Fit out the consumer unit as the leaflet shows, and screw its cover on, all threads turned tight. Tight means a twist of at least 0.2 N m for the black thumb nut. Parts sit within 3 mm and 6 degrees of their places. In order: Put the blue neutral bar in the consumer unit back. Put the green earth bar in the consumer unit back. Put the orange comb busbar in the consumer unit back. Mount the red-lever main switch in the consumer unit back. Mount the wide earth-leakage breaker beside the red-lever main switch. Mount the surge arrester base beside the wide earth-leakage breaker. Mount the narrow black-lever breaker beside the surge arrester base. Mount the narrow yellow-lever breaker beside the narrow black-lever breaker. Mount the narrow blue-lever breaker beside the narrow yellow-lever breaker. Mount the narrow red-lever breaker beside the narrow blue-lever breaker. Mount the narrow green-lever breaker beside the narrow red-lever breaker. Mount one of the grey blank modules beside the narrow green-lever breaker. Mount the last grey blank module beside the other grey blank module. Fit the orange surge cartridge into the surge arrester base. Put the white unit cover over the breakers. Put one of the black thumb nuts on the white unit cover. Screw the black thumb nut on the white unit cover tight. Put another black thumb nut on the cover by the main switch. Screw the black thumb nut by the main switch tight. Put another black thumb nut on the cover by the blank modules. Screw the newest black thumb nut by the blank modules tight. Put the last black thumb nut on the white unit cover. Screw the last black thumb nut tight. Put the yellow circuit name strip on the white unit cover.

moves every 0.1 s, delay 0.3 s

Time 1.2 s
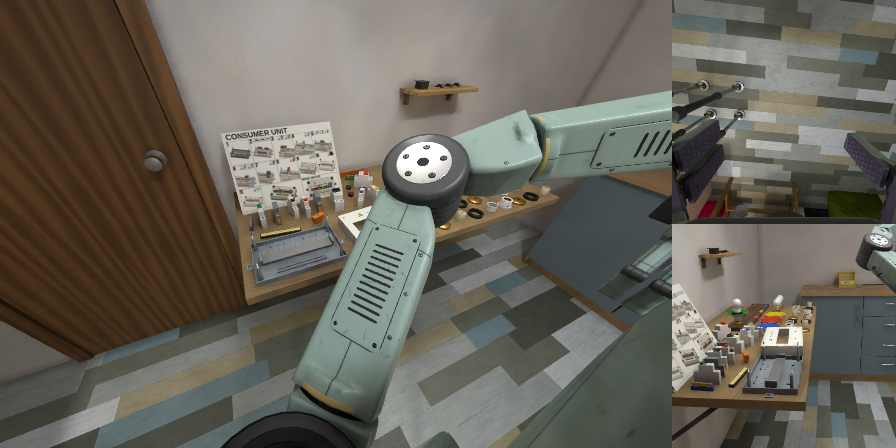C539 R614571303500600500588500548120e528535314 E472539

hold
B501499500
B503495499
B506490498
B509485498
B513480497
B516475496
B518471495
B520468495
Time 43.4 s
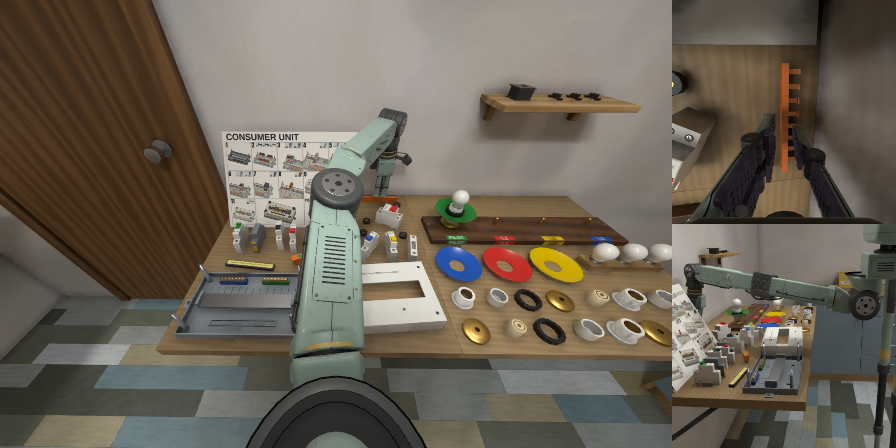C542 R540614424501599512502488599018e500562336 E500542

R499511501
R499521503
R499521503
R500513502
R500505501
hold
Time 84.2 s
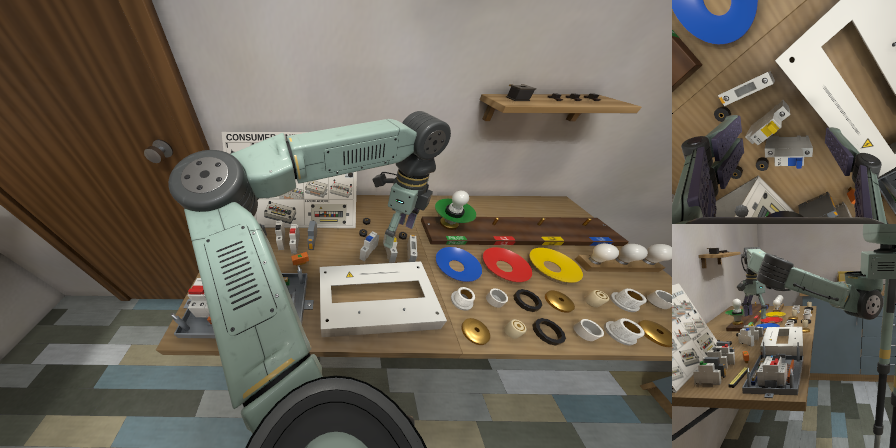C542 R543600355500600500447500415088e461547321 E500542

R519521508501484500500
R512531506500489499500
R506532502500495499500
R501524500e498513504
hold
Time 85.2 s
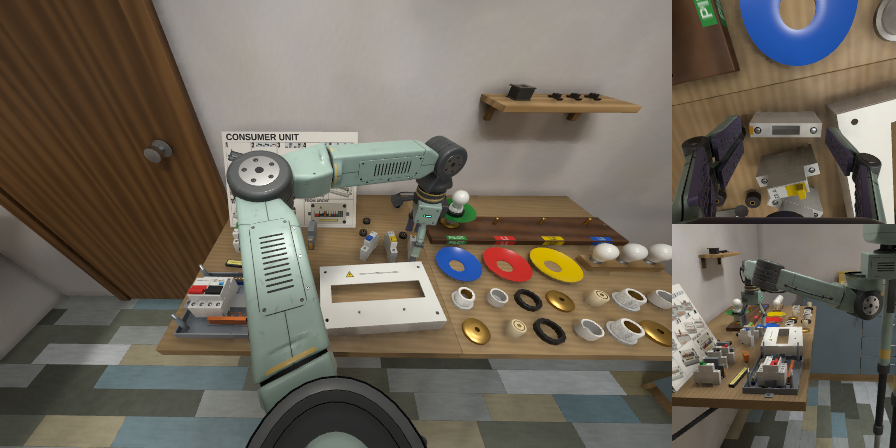C542 R555613360500600500479500402088e471551327 E500542

R500514499
R500512499
R500508499500500500460
R500504499500500500460
R500501499500500500460
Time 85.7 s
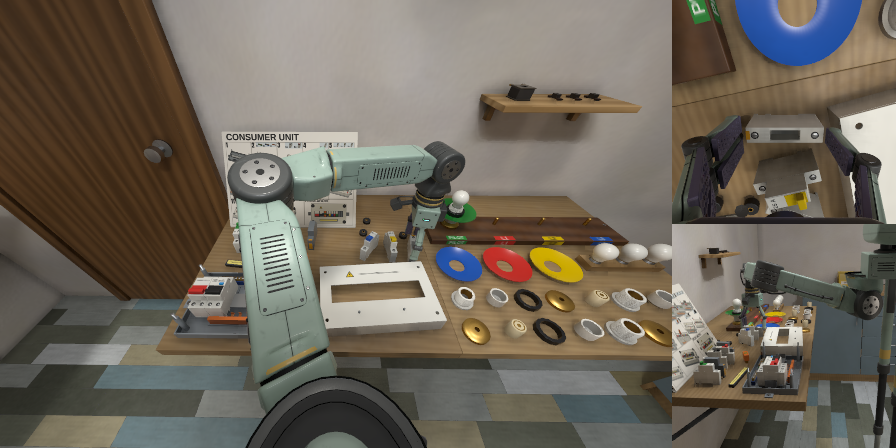C542 R555617360500600500479500402088e471552328 E500542

R500499499500500500460
R500500500500500500490
R500500500500500500490
R500500500500500500490
hold
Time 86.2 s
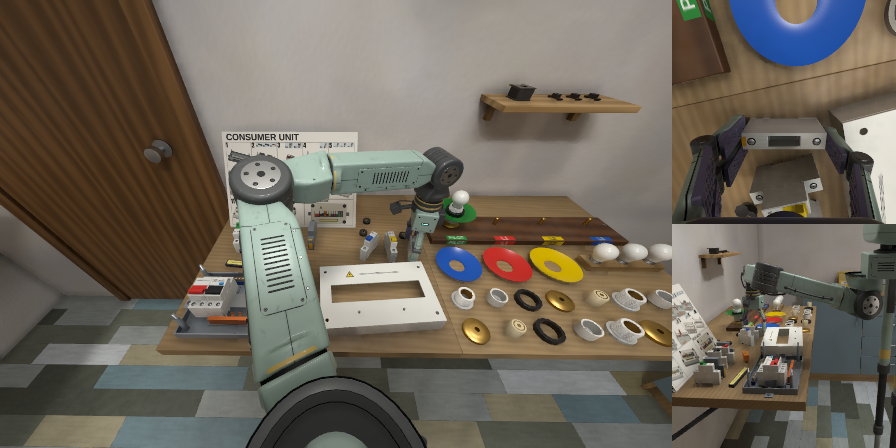C542 R555619359500600500479499402080e471553328 E500542

hold
R500485500
R500469500
R500459498
R501460495
R501460495
R498462495500501500500
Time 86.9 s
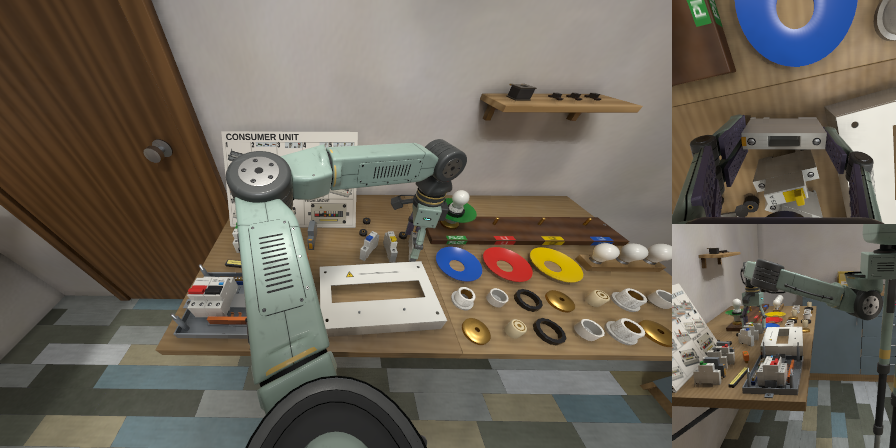C542 R555608359500600500479500402079e471548326 E500542

R489477494500508500500e491495494
R480491493500515500500
R474499492500518500500
R473500492499519500500
R474500492499519501500
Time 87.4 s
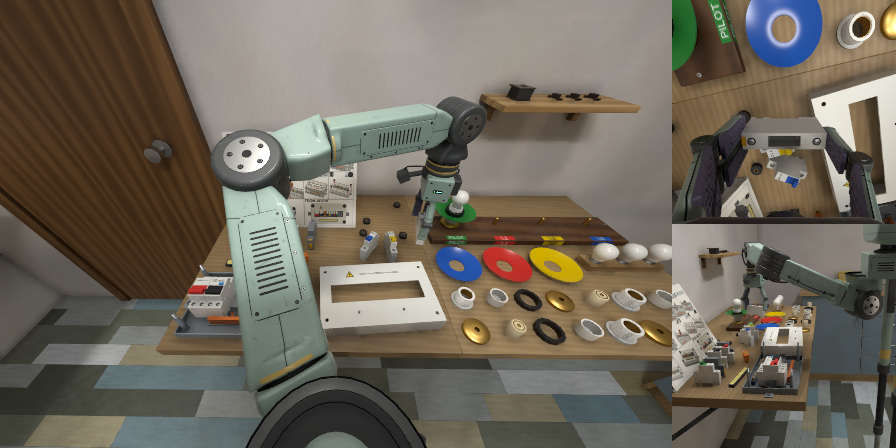C542 R553594356500600500471500404079e468542322 E500542

R475501492500519501500
R476500492500518500500
R476499492500519500500
R476499492499519501500
R476500492499519501500
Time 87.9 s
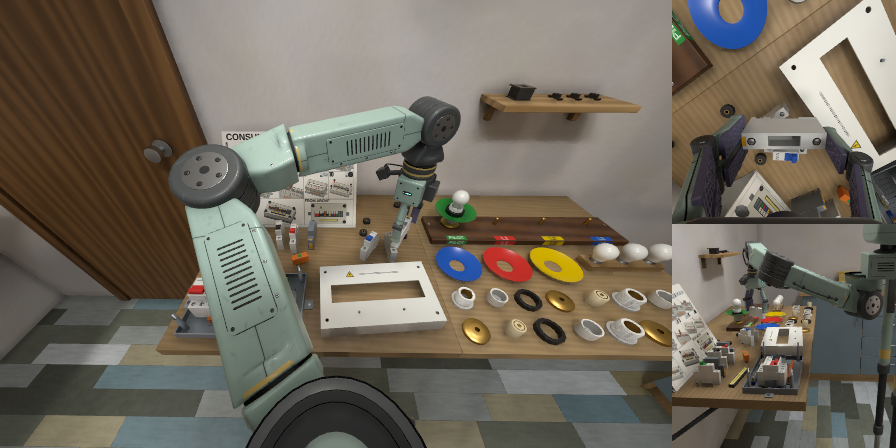C542 R539594351500600500440500420079e455546317 E500542

R476500492500518500500e480513490
R475500491500519500500
R475500491500519500500
R474500491499518501500e480503483
R475500492500518501500e481496479
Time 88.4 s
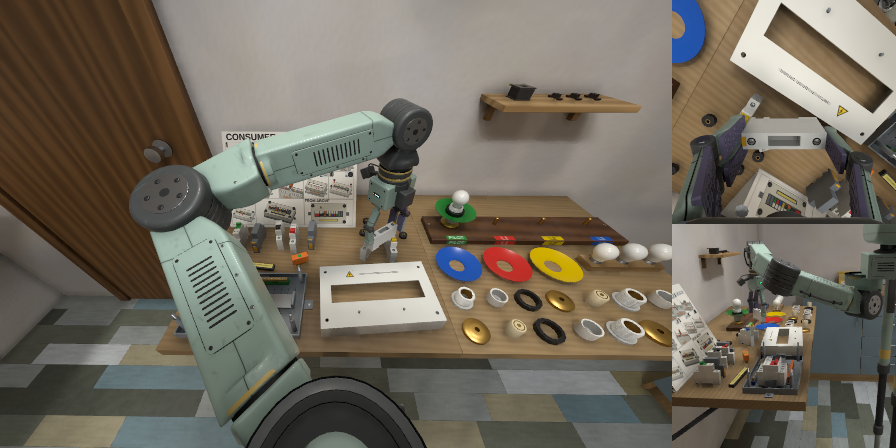C542 R526593347500600500416500445079e444552311 E500542

R476500492500519500500
R476500492500519500500e483499479
R475500492499518500500e483494477
R475500491499518501500
R475500491500519500500e484500477
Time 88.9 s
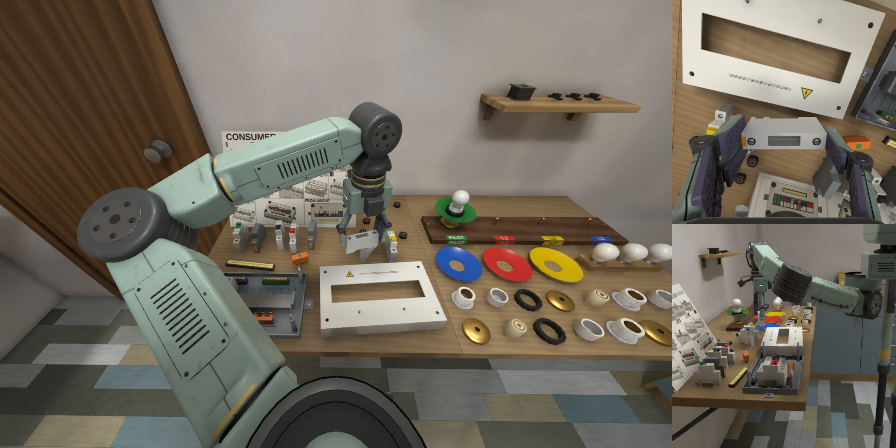C542 R512593342500600501402500481079e434553301 E500542

R474500492500519500500e485497473
R474498491500519500500
R474498492500519501500e487502476
R474499493500519501500e488496474
R474500492499519500500e489493471
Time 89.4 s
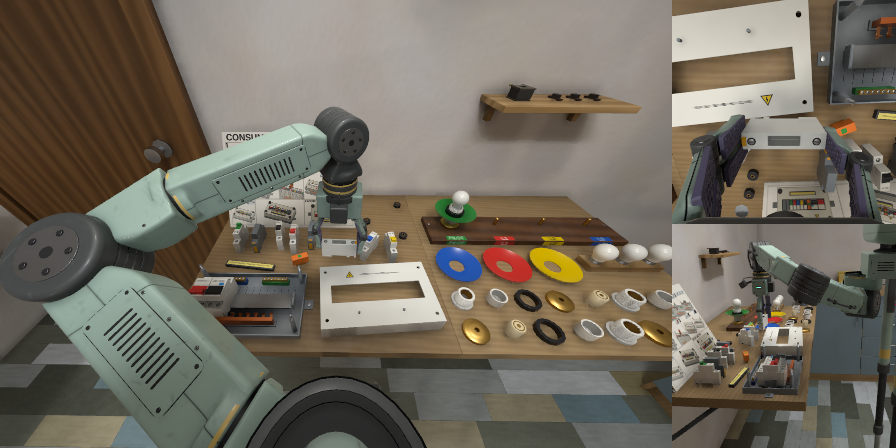C542 R499593338500600500401500511079e425553288 E500542

R475500491500519500500e490495472
R475500491500519500500
R475500491500518500500e491503476
R475500491499518501500e493497473
R475499492500519501500e495493472
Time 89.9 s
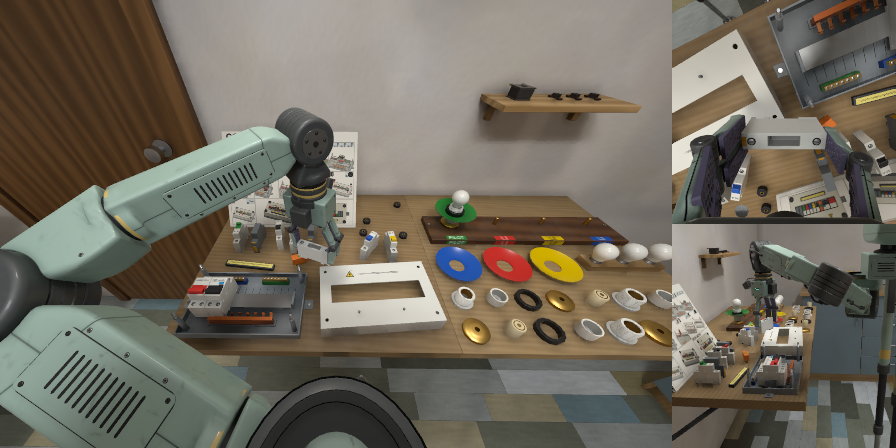C542 R485593333500600501412500548079e419553274 E500542

R475499492500519500500e495496472
R474499492500519500500
R474500492500519500500e495503476
R475500492500519500500e498497474
R474500491500519501500e500494473
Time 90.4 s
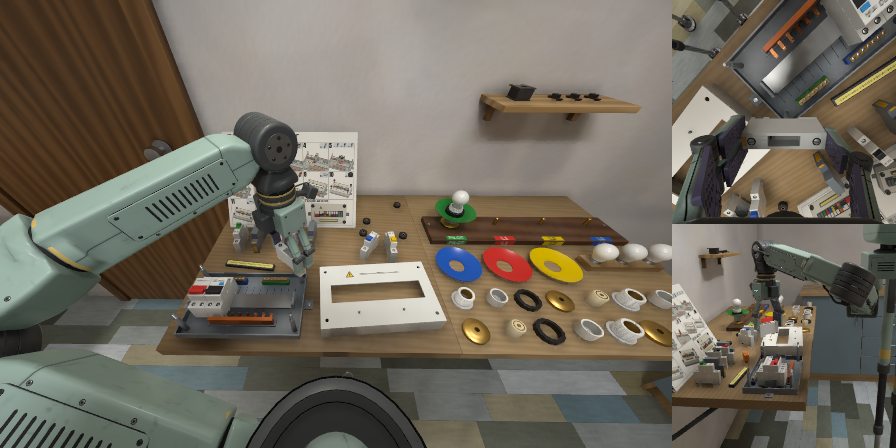C542 R473593329500600500431500573079e416553260 E500542

R474501491500519501500e500497475
R474500492500519500500
R474500492500518500500e499503480
R474500492499518500500e501498478
R474500491499519501500e501500480
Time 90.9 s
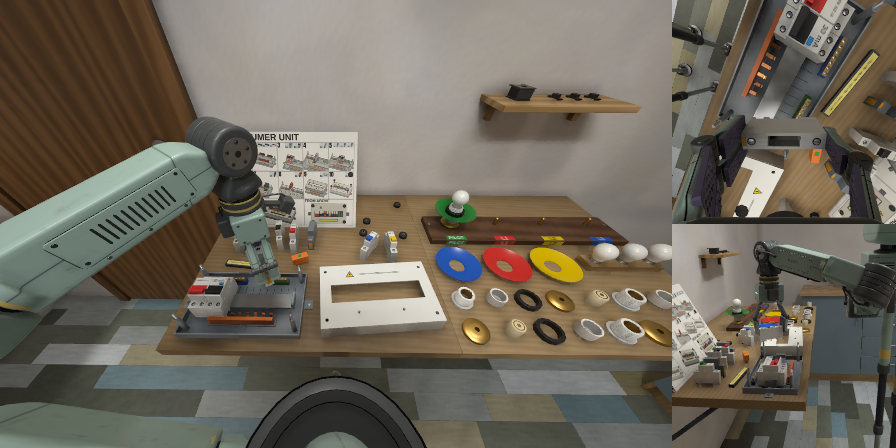C542 R459593324500600501460499592079e415553247 E500542

R475500491500519501500e501502481
R477501492500518500500e502498481
R484509495500511500500
R493519499
R497525501
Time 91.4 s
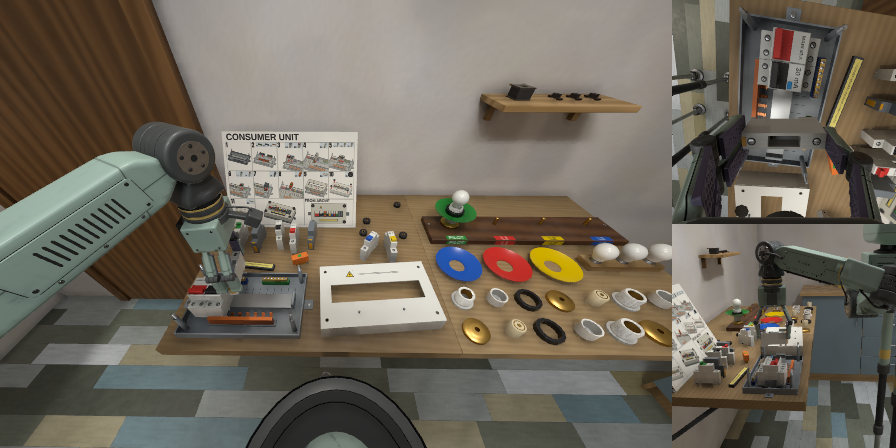C542 R446593320500600500494500600079e415553236 E500542

R498524501
R499521500
R499519500
R500517500
R501516499
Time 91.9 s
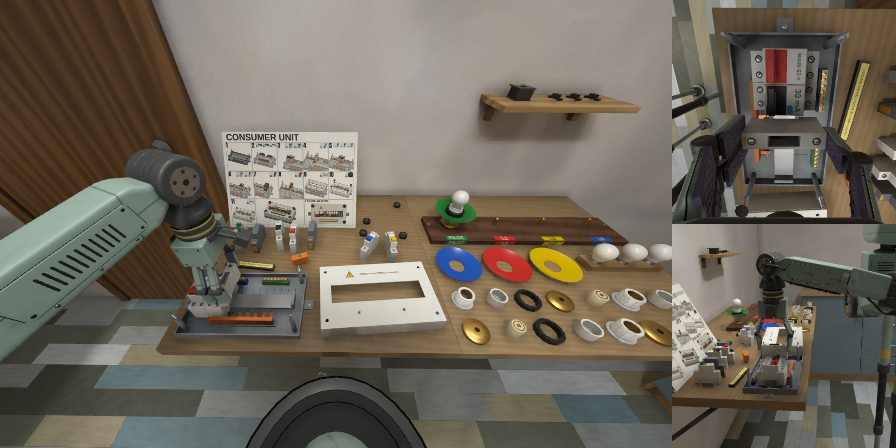C542 R442604319500600500500500600079e414559234 E500542

R500510499
R500503500
hold
hold
R499503500500501500500
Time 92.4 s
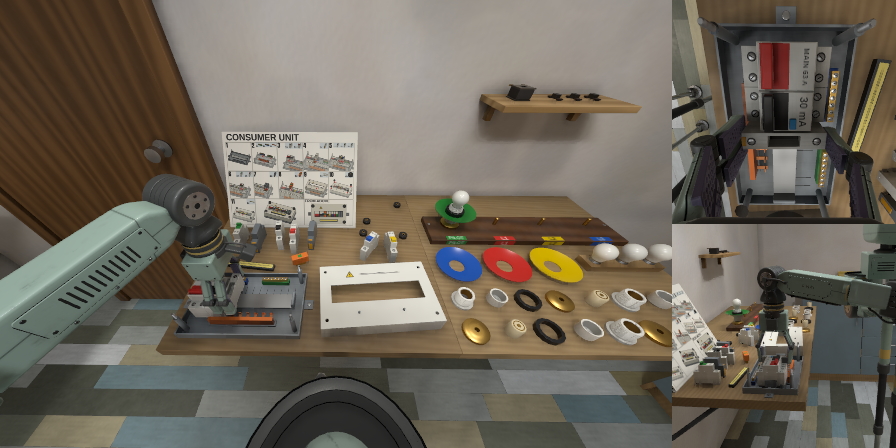C542 R442612319500600500500500600079e413562234 E500542

R498506500
R498505501
R498502501
R499502501
R499503500
R500504500
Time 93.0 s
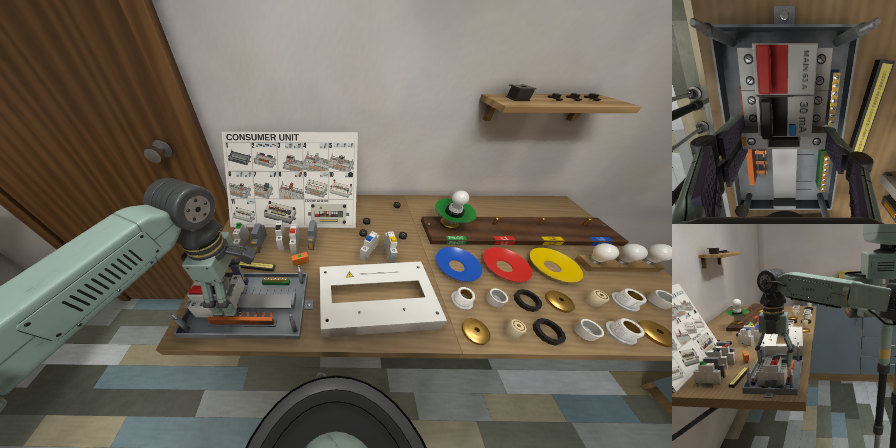C542 R441613319500600500501500600079e413563234 E500542

R500505500
R500505500
R500507500
R500506500
R500507500
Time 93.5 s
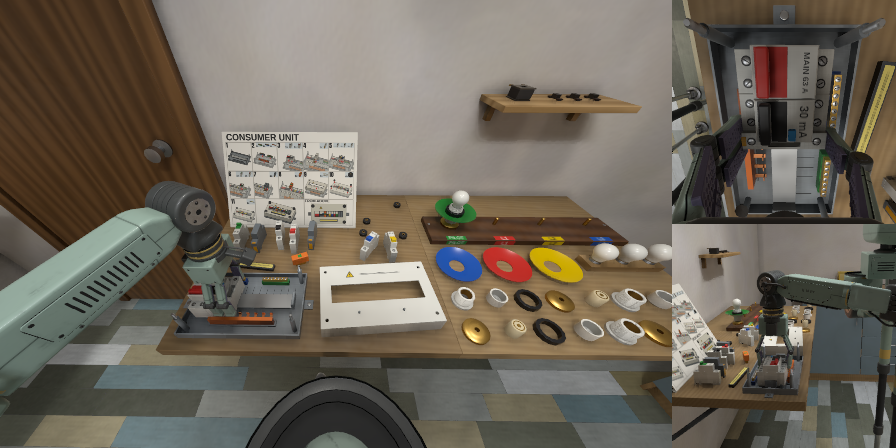C542 R441615319500600500501500600079e413564234 E500542

R500507500
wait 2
R500502500
R500498500
R500497500
hold
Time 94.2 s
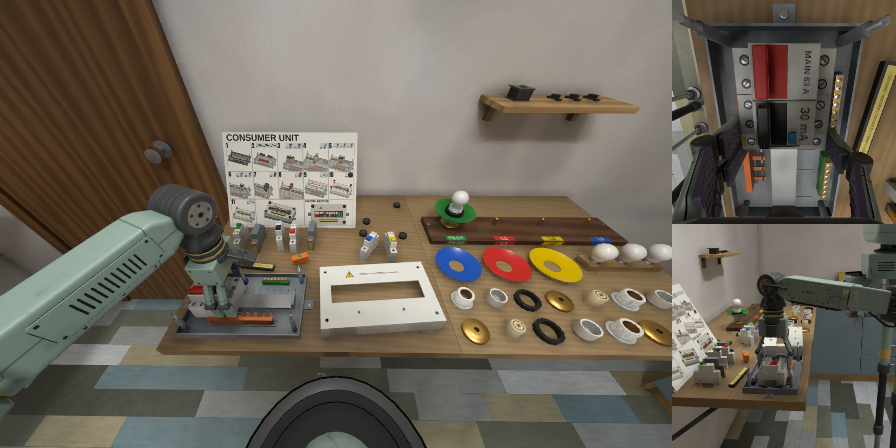C542 R441616319500600500501500600080e413565234 E500542

hold
R500497500500500500514
R500497500500500500508
hold
hold
R500493500
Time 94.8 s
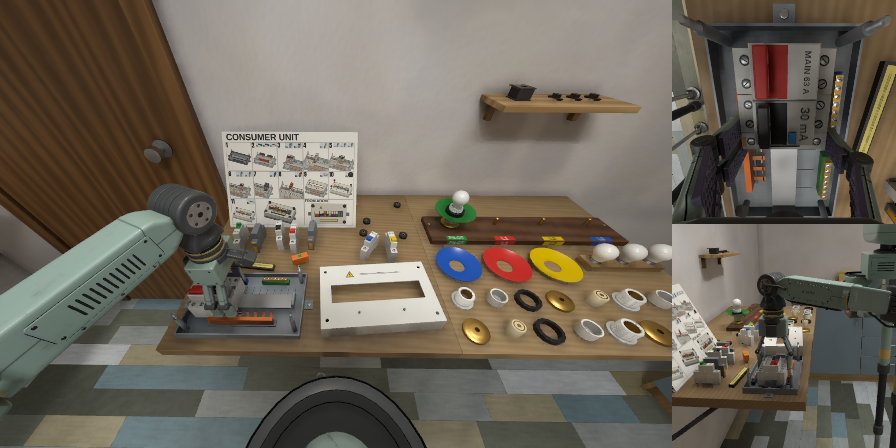C542 R441615319500600501500499600085e413564234 E500542

R501481500
R501471500
R500468501
R500474500
R500488500
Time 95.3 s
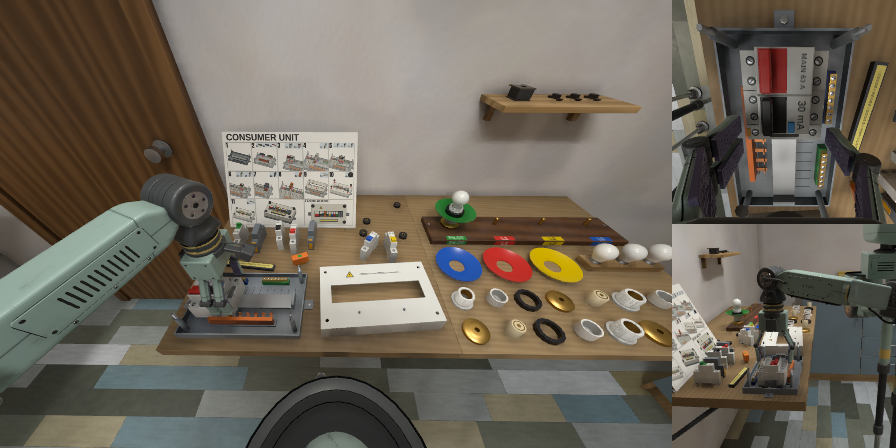C542 R441606319500600500500500600088e414561234 E500542

R500498500
hold
hold
R506499520500499500470
R513498541500497500500
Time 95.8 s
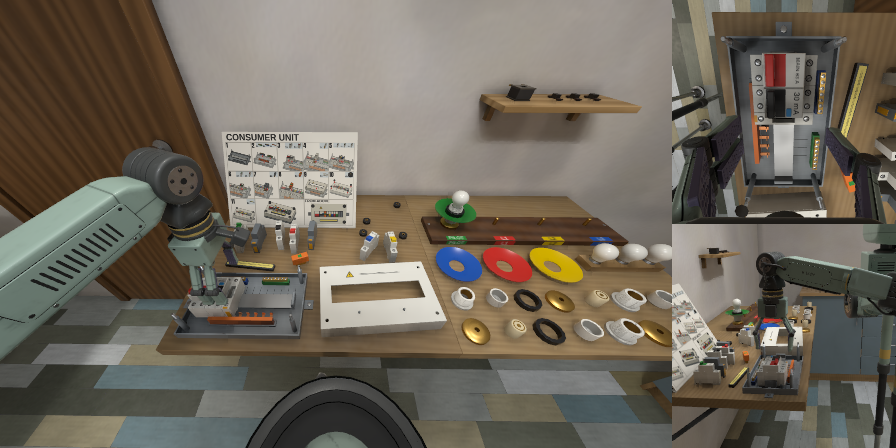C542 R441601319500600500501500600088e414557235 E500542

R516498550500496500500e503486552
R515497549500496500500
R515497548501496500500
R516498549501495500500
R516499550501495500500
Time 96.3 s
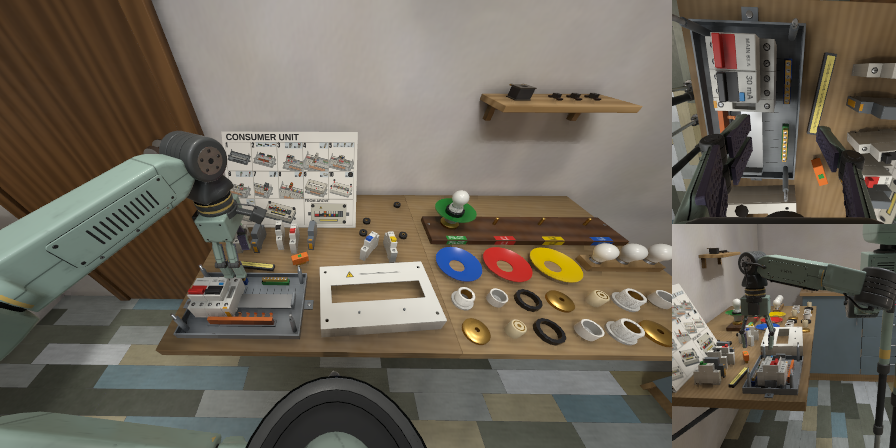C542 R447600338500600500496500600061e415553254 E500542

R516499550501496500500
R515499549501496501500
R515500548501496501500
R511508535
R505518520
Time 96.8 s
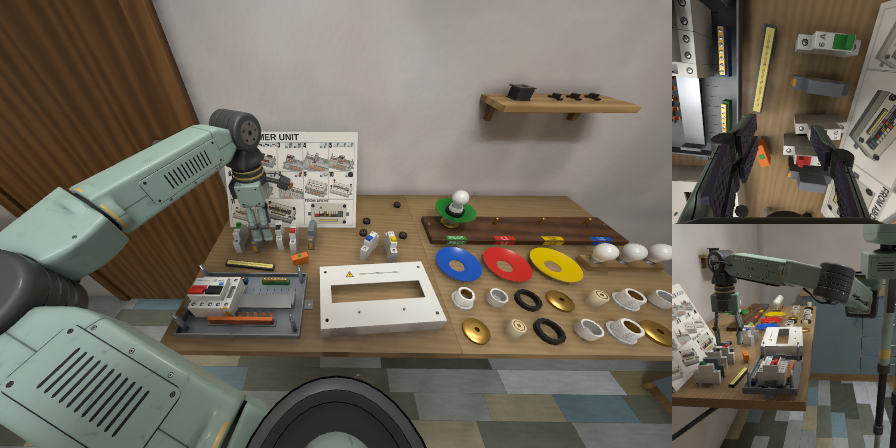C542 R456599366500600500487500599058e422551281 E500542

R500526508
R499530503
R500524500
R500516499
R500507499
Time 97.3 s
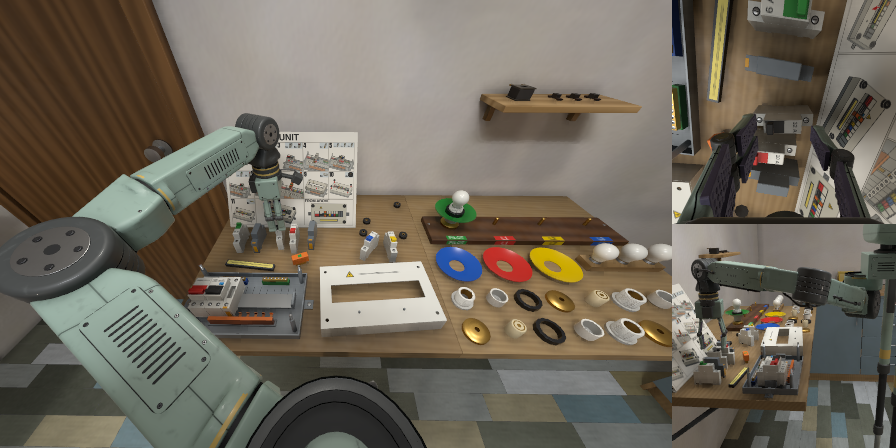C542 R458611374500600500486500599058e425555290 E500542

hold
hold
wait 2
R500500498500500500460
R500500497500500500460
R500500498500500500460
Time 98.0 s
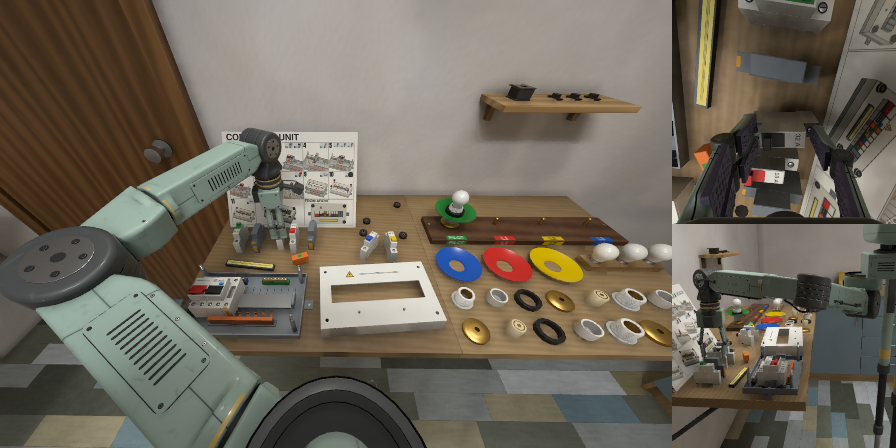C542 R458613374500600500486500599058e425557290 E500542

R501500499500500500460
R501501499500500500490
R500501500500500500490
R500501500500500500490
hold
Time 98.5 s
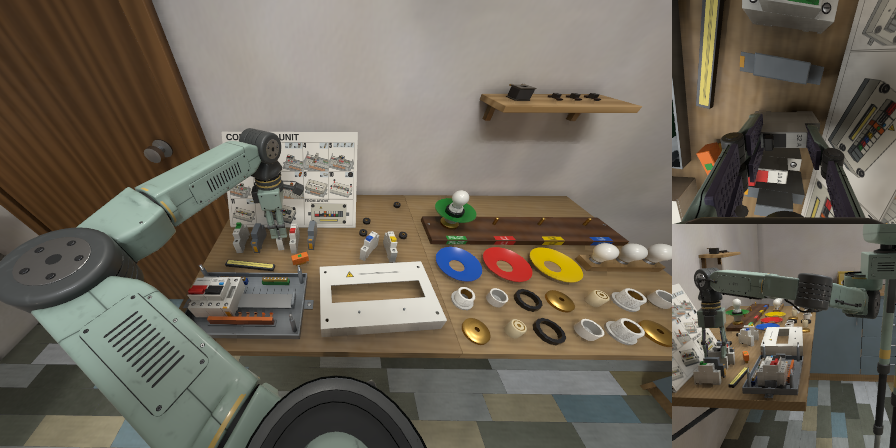C542 R458613373500600501486499599044e424557289 E500542

hold
R500486500
R501471500
R501461499
R501460496
R501459495
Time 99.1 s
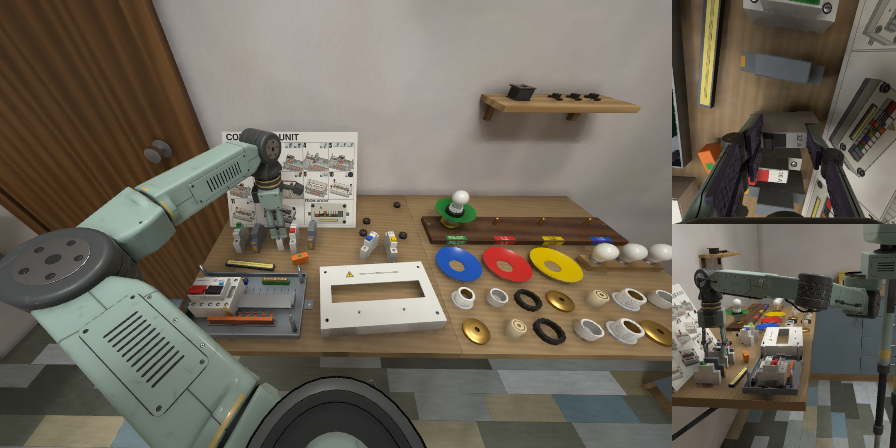C542 R458610373500600501486499599044e425554289 E500542

R500462492
R495476477499501500500
R490491462499503500500
R488500453500504499500
R489501451500504499500
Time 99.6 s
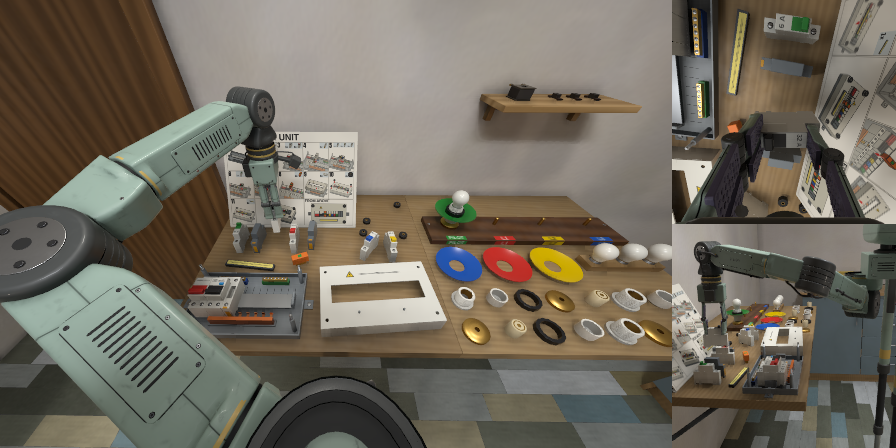C542 R458589370500600501486499599044e426546285 E500542

R490500449499504500500
R491499451499504500500
R490499450499504500500
R490499450499504499500
R490500451499504499500
